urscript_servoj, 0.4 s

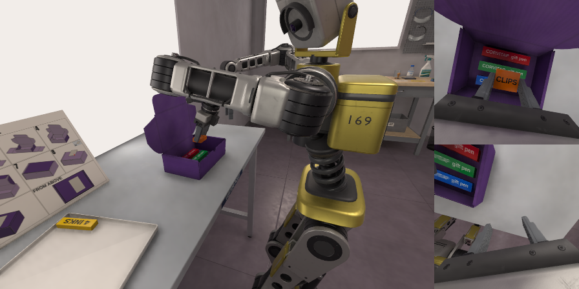R joints 118 58 -119 112 102 -81 14, 406 -262 161, 0 0 -100, 59 -81 0, 64. L joints 101 3 -105 95 77 -76 96, 445 -55 120, 37 2 -93, 2 -100 -1, 48. Torso joints 444. Base. Camera 10 643 438, 42 -82 -40, -90 -44 -3
servoj([2.0670, 1.0140, -2.0702, 1.9577, 1.7828, -1.4140, 0.2371]) # right
rq_move(106) # right
servoj([1.7582, 0.0568, -1.8412, 1.6637, 1.3442, -1.3298, 1.6795]) # left
rq_move(143) # left
set_torso([0.444])
set_base([0.000, 0.000, 0.0000])

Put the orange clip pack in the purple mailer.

servoj([2.0675, 1.0139, -2.0696, 1.9576, 1.7837, -1.4137, 0.2369]) # right
servoj([1.7393, -0.0532, -1.8181, 1.5691, 1.3530, -1.3587, 1.6991]) # left
rq_move(166) # left
set_base([0.000, 0.000, 0.0001])
